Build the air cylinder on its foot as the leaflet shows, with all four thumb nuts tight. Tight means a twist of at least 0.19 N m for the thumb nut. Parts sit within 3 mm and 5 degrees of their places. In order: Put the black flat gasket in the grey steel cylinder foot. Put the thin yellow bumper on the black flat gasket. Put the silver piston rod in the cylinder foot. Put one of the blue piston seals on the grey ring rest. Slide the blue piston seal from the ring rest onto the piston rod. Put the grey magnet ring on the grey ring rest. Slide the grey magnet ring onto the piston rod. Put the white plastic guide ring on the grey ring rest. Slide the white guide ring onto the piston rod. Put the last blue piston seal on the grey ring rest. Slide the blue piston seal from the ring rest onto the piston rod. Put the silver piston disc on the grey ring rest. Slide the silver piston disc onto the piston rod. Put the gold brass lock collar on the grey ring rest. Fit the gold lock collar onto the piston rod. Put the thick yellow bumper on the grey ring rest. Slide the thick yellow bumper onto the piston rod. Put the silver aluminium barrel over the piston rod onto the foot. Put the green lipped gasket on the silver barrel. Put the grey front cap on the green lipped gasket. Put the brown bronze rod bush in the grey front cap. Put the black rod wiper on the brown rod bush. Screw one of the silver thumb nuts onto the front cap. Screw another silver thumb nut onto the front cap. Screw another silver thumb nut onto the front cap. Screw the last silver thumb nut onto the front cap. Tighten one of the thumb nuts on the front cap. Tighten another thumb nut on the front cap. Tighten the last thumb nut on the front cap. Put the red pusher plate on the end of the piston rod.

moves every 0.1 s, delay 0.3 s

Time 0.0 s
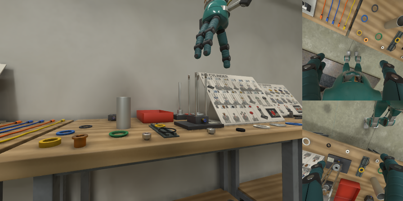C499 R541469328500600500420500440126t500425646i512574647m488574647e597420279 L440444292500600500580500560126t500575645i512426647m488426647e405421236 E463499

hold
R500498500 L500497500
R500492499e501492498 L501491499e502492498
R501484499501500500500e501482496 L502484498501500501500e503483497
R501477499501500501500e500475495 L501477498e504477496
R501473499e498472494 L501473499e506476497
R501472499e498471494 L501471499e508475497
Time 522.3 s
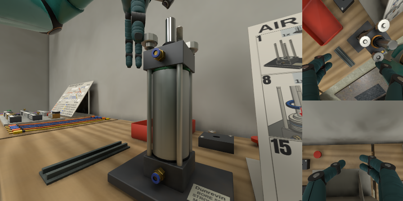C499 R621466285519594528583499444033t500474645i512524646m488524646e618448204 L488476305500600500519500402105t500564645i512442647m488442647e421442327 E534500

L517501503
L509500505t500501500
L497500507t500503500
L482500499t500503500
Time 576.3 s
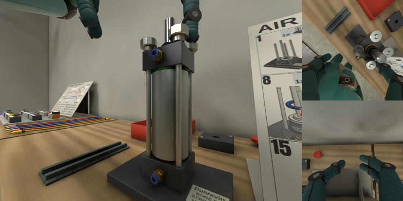C499 R621466285519594528583499444033t500474645i512524646m488524646e618448204 L494477282500600500598500518104t500563645i512442646m488442646e434431325 E534500

L489500493t500494501
L487500497t500494501
L486500501
L487500506t500494501
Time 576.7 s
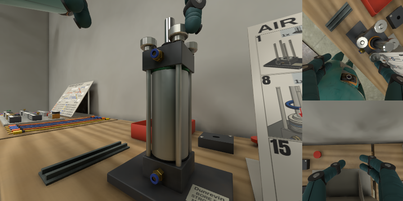C499 R621466285519594528583499444033t500474645i512524646m488524646e618448204 L491477277500600500598500518102t500561645i512442646m488442646e434429324 E534500

L489501510
L493501515
L496501515
L495500507t500501500
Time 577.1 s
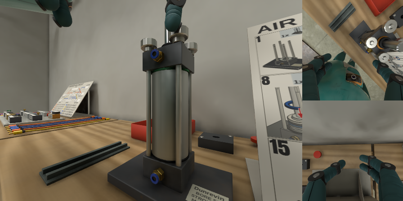C499 R621466285519594528583499444033t500474645i512524646m488524646e618448204 L486477279500600500599500517096t500555646i512442646m488442646e428431324 E534500

L492500499t500503500
L493500497t500504499
hold
hold
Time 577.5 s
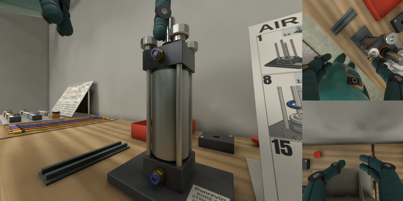C499 R621466285519594528583499444033t500474645i512524646m488524646e618448204 L484477282500600500598500518097t500556646i512442646m488442646e423433324 E534500

hold
L509499486
L519499475e534482499
L531500484
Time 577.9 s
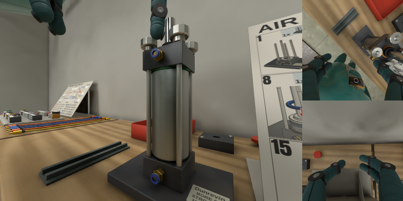C499 R621466285519594528583499444033t500474645i512524646m488524646e618448204 L483477281500600500598500518100t500559645i512442646m488442646e423433323 E534500

L535500502
L522499521
L505499531
L493499521
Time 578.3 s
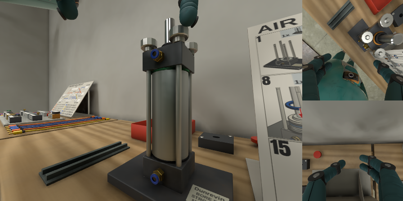C499 R621466285519594528583499444033t500474645i512524646m488524646e618448204 L495477276499600500598501518100t500559645i512442646m488442646e438428324 E534500

L490500504
L495500493
L500500489
L499501487
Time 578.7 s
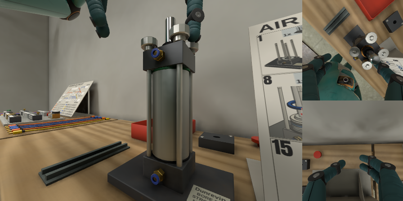C500 R621466285519594528583499444033t500474645i512524646m488524646e618448204 L494477284500600500598500518100t500559645i512442646m488442646e434432325 E534500

L496501488
L493501491t500497501
L491501493
L488501496t500495501e489498496
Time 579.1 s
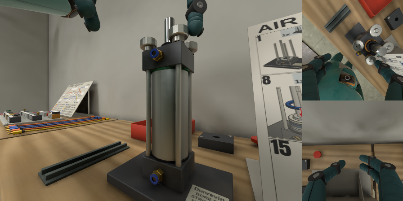C499 R621466285519594528583499444033t500474645i512524646m488524646e618448204 L494477279500600500598500518102t500561645i512442646m488442646e435430325 E534500

L487501501
L488500505t500495501
L489500509
L493500515
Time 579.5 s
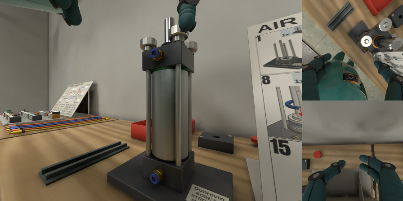C499 R621466285519594528583499444033t500474645i512524646m488524646e618448204 L489477277500600500598500517101t500560645i512442646m488442646e432429324 E534500

L496501517
L495501510t500503500
L494501498
L502500483t500503499
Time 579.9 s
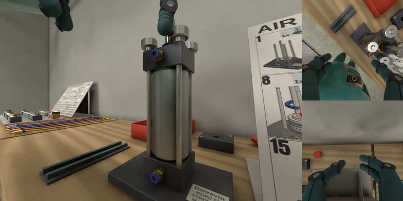C499 R621466285519594528583499444033t500474645i512524646m488524646e618448204 L486477281500600500599500517094t500554646i512442646m488442646e426432324 E534500

L515501475t500503499
L528501485
L534500502e532494502
L523501520e510504504
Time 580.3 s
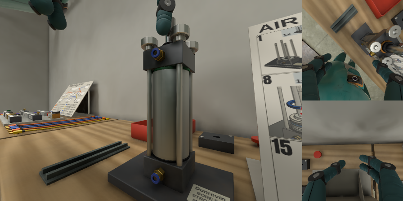C499 R621466285520594528583499444033t500474645i512524646m488524646e618448204 L487477276500600500598500518099t500558646i512442646m488442646e431430324 E534500

L507501530
L494501521
L490500505
L494499494
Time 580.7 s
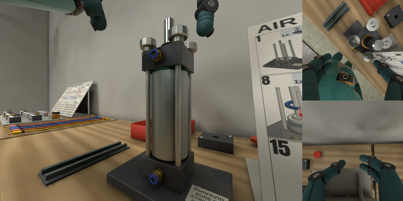C499 R621466285519594527583499444033t500474645i512524646m488524646e618448204 L497478282499600500598501518100t500559645i512442646m488442646e437431325 E534500

L499499490
L499500488
L496501488t500498500
L493500491
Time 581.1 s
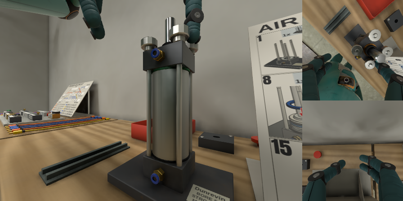C499 R621466285519594528583499444033t500474645i512524646m488524646e618448204 L494478281500600500598500518102t500561645i512442646m488442646e435431325 E534500

L490499494t500497501
L488499497t500497501
L486500501t500496501
L487501506
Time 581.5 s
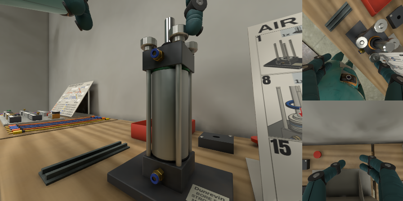C499 R621466285519594528583499444033t500474645i512524646m488524646e618448204 L492477277500600500598500518102t500561645i512442646m488442646e434430324 E534500

L488500510t500493501
L491500515t500492501
L493501517
L491502513t500492501
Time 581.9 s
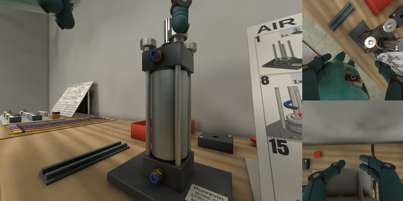C499 R621466285519594528583500444033t500474645i512524646m488524646e618448205 L487477278500600500599500516104t500563645i512442646m488442646e429431324 E534500

L489504507t500492501
L492504505
hold
Lt500494501
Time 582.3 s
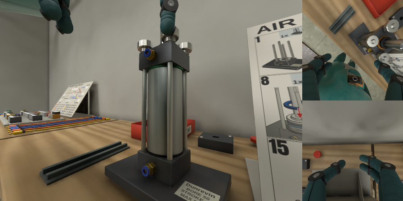C499 R621466285519594528583500444033t500474645i512524646m488524646e618448205 L484477280502600500599499514101t500560645i512442646m488442646e424433324 E534500

L498503507
hold
L499503505t500498501
L500502502t500500501
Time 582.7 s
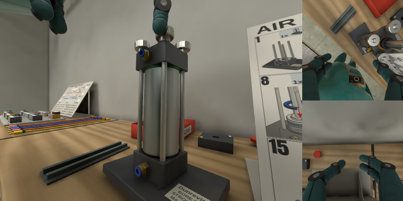C499 R621466285519594528583499444033t500474645i512524646m488524646e618448205 L484477280501600500599499514096t500556646i512442646m488442646e424433324 E534500

L500502501
L501502499t500503500e503495498
L503501498t500505499
L504501498t500508499
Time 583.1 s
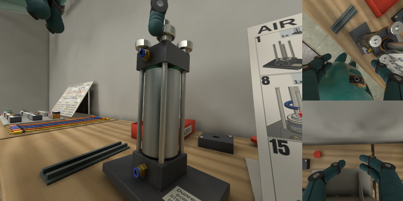C499 R621466285519594528583499444033t500474645i512524646m488524646e618448205 L484477279500600500599500515093t500552647i512442646m488442646e425432324 E534500

L506500496t500511498
L508500494t500513498
L510499494t500513497
L510499496t500512498
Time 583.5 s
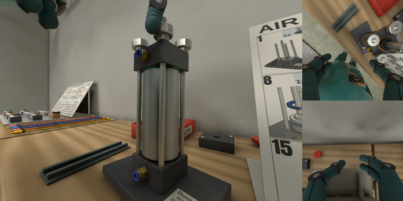C499 R621466285520594528583499444033t500474645i512524646m488524646e618448204 L484478276500600500599500517092t500551647i512442646m488442646e427430323 E534500

L506500497t500501500
Lt500497501
Lt500495501
hold
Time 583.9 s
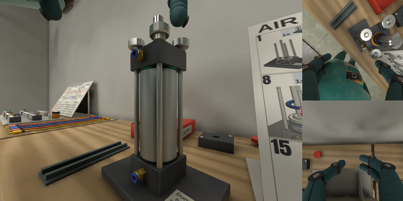C499 R621466285519594528583499444033t500474645i512524646m488524646e618448204 L488477274500600500598500518105t500564645i512442646m488442646e432429323 E534500

L500499501500499500500t500497500i500503500m500503500
L501495502500495500500t500489500i500512500m500511500
L503490503500490500500t500489500i500513500m500513500
L505488505500487500500t500491500i500513500m500512500
L507487506500487500500t500495500i500513500m500512500
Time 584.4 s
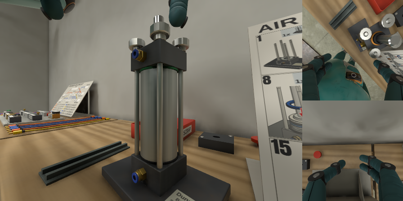C499 R621466285519594528583499444033t500474645i512524646m488524646e618448204 L488477274500600500598500520097t500558645i512444646m488444646e432428323 E534500

L510492508500487500500t500496500i500512500m500512500
L511497509500486500500t500494500i500512500m500512500
L512500510500486500500t500492500i500512500m500512500
L512501511500487500500t500491500i500512500m500512500e504498499
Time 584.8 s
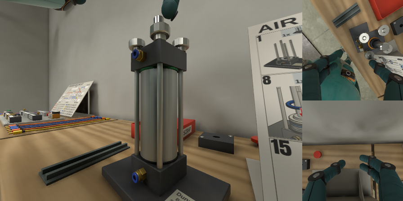C499 R621466285519594528583499444033t500474645i512524646m488524646e618448204 L490472277500600500593500537070t500547646i512460646m488459646e433427322 E534500

L511501509500487500500t500488500i500506500m500510500
L510501507501487499500t500488500i500505500m500505500
L508501506501487499500t500488500i500503500m500503500
L504500505500487500500t500498500m500502500
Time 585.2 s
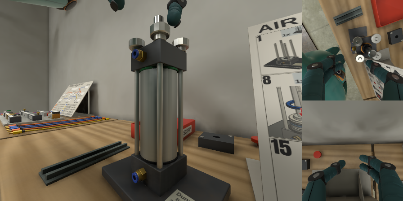C499 R621466285519594528583499444033t500474645i512524646m488524646e618448204 L495472281499600499583501556047t500538646i512474646m488474647e435426322 E534500

L502503503500491500500t500492498i500509498m500509498
L500507500t500498500i500501500m500501500
L499509499t500490498i500505499m500505499
L499510500t500500501i500497501m500496501
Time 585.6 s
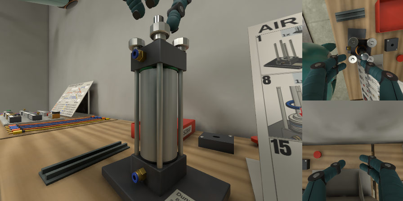C499 R621466285519594528583499444033t500474645i512524646m488524646e618448204 L498472284500600500571500571032t500528646i512478646m488478646e435426322 E534500

L500509500t500500501m500497501
L501506500
L501503500
hold
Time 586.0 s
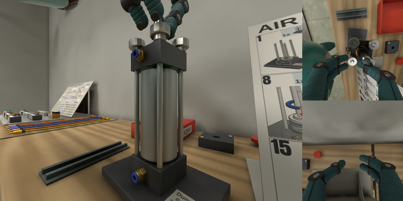C499 R621466285519594528583499444033t500474645i512524646m488524646e618448204 L498476283500600500570500571024t500522645i512481646m488481646e435427323 E534500

hold
Lt500497500i500502500m500503500
Lt500495500i500505500m500505500
Lt500495500m500505500
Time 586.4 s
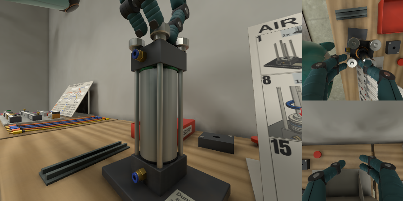C499 R621466285519594528583499444033t500474645i512524646m488524646e618448204 L498477283500600500570500571026t500522646i512479646m488479647e436428323 E534500

L500500500500501500500t500495500i500505500m500505500
L500500500500510500500t500500499i500505500m500501500
L500501499500519500500t500495498i500503499m500504499
L501501499500523500500t500485494i500509496m500511496e503503502
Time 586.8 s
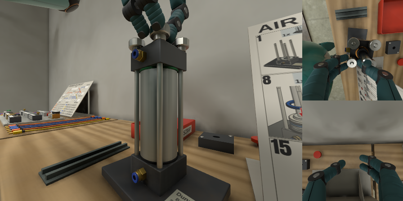C499 R621466285519594528583499444033t500474645i512524646m488524646e618448204 L498477284500600500570500571018t500518646i512483647m488483647e435428323 E534500

L501500500500524500500t500477490i500515493m500517493
L500500500500525500500t500475488i500518492m500519492
L500500499500525500500
L500499499500524500500m500519491
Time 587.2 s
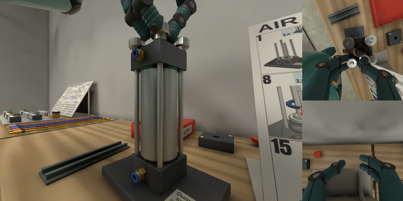C499 R621466285519594528583499444033t500474645i512524646m488524646e618448204 L499477283500600500589500545013t500516645i512485646m488485646e437429324 E534500

L499499500500524500500e503503502
L499499500500525500500m500519492
L499500499500525500500
L499499500500524500500
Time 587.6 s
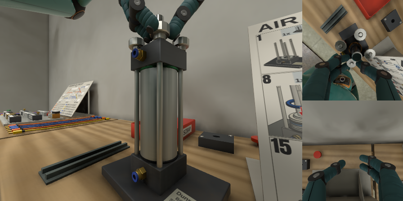C500 R621466285519594528583499444033t500474645i512524646m488524646e618448204 L499477283500600500599500510012t500515645i512486646m488486646e438431326 E534500

L499499500500523500500
L499499500500515500500
hold
hold
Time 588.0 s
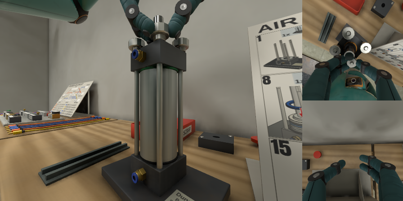C499 R621466285519594528583499444033t500474645i512524646m488524646e618448204 L499478283500600500597500475012t500515645i512486646m488486646e440434328 E534500

Lt500482492i500514495m500513495
Lt500494498i500505499m500504499
Lt500501500i500499500m500499500
Lt500502500i500498500m500498500
Lt500502499i500497499m500497499
Lt500503500i500496500m500496500
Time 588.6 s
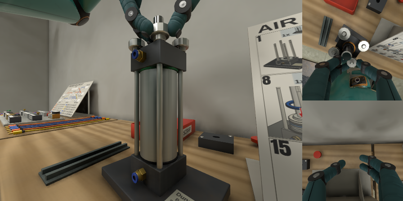C499 R621466285519594528583499444033t500474645i512524646m488524646e618448204 L499477283500600499596500470015t500517646i512484647m488486647e440434328 E534500

Lt500504500i500496500m500494500
hold
Lt500501500i500497501m500497500
Li500496501
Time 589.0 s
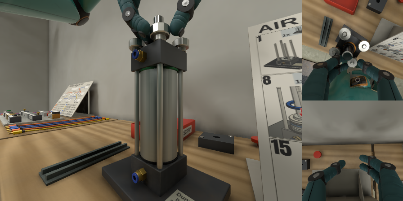C499 R621466285519594528583499444033t500474645i512524646m488524646e618448204 L498477283500600500595500470023t500521645i512482646m488481646e440434328 E534500

Li500496501
Li500496501
L500499501i500495501
L500496501
L499492500i500495501e498494496
L499489500
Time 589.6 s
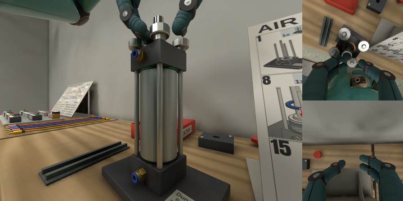C499 R621466285519594528583499444033t500474645i512524646m488524646e618448204 L499477283500600500595500470026t500522645i512480646m488478646e440434328 E534500

L500487500i500501500
L499486500500497500500i500502499
L498484502501494500500i500503499
L497483506501492500500
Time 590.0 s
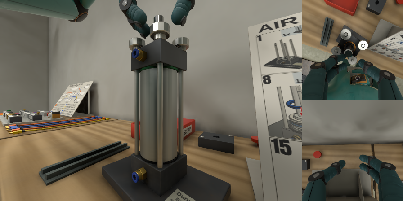C499 R621466285519594528583499444033t500474645i512524646m488524646e618448204 L498473283500600500595500470028t500522645i512476647m488478646e440432326 E534500

L496482511500489500500i500501500
L497484516500486500500
L499487520500484500500
L502494524500482500500
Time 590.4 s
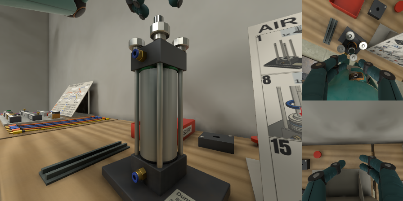C499 R621466285519594528583499444033t500474645i512524646m488524646e618448204 L497465286500600500598500482027t500522645i512478646m488478646e438430325 E534500

L504502525501481500500
L505512520501483501500
L504518514501485500500
L503520508501490500500e494505502
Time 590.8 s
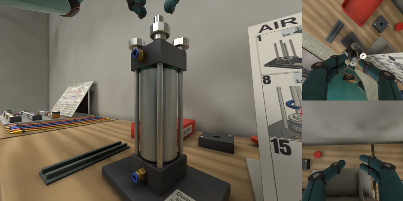C499 R621466285519594528583499444033t500474645i512524646m488524646e618448204 L498462295500600500600500508027t500522645i512478646m488478646e434431325 E534500

L501518504500495500500e494504501
L500511501
hold
L500500500
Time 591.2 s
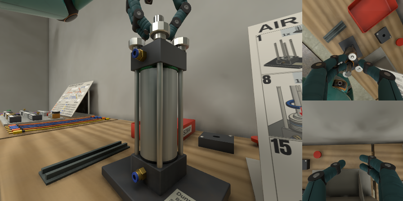C499 R621466285519594528583499444033t500474645i512524646m488524646e618448204 L499470300500600501597500524027t500522645i512478646m488478646e433433326 E534500

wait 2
L500504500500499500500
L501509499
L501511499
L500510499
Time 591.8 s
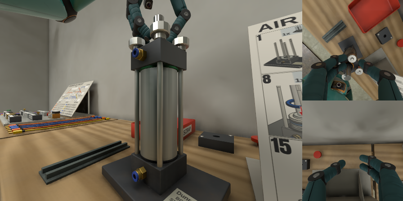C499 R621466285519594528583499444033t500474645i512524646m488524646e618448204 L499472300500600501597500525027t500522645i512478646m488478646e432433326 E534500

L500509500
L500507501
hold
hold
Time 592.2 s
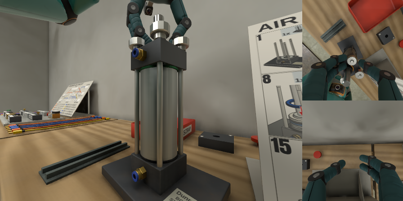C499 R621466285519594528583499444033t500474645i512524646m488524646e618448204 L499476299500600501597500525027t500522645i512478646m488478646e432435327 E534500

L500501500
Lm500499501
Lt500497500i500503500m500502501
Lt500495500i500510500m500509500
L500501500500500499500t500495500i500505500m500505500
L500501500t500495500i500505500m500506500
L500501500500501500500t500499500i500501500m500501500
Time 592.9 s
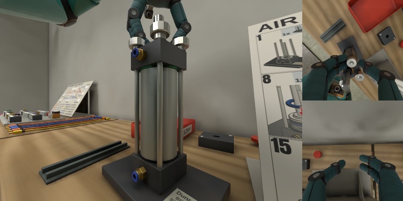C499 R621466285519594528583499444033t500474645i512524646m488524646e618448204 L499477300500600501597500525024t500521645i512480646m488480647e432435327 E534500

L500501500500509500500t500492496i500507497m500508497
L500501500500518500500t500483492i500514494m500514494
L500500500500523500500t500476488i500520492m500519492
L500500500500525500500i500519492
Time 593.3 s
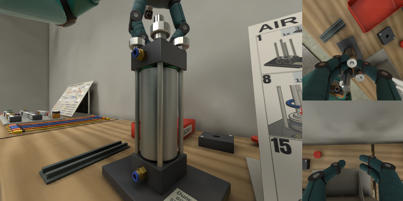C499 R621466285519594528583499444033t500474645i512524646m488524646e618448204 L499477300500600501597500523017t500518646i512484647m488484647e432436327 E534500

L500500500500525500500m500518492e500501501
L500500500500524500500
L500500500500524500500
L500500500500525500500
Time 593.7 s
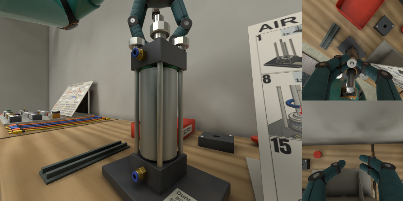C499 R621466285519594528583499444033t500474645i512524646m488524646e618448204 L499478299500600500599500489013t500516645i512486646m488486646e432437328 E534500

L499500500500525500500
L499500500500525500500
L499500501500525500500
L499500501500524500500
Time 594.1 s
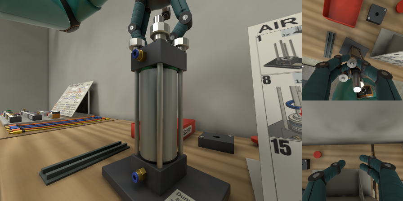C499 R621466285519594528583499444033t500474645i512524646m488524646e618448204 L499478299500600500589500454013t500516645i512486646m488486646e433439329 E534500

L499500501501516500500
hold
hold
L500500500500500500500
